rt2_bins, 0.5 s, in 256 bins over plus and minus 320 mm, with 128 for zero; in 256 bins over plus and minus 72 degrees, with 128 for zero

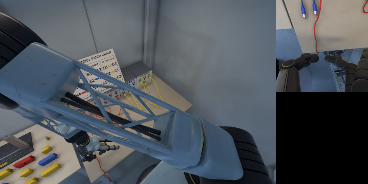R 471 267 120, -21 -5 -98, -17 -98 9, 16, tips 0 -21 158, 30 125 157, 0 18 160, -30 125 157. Camera 142 217 952, 51 -42 -75, -64 -77 0

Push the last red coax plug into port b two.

0 124 133 123 127 127 135 228 128 128 128 128 128 128 128 128 128 128 128 128
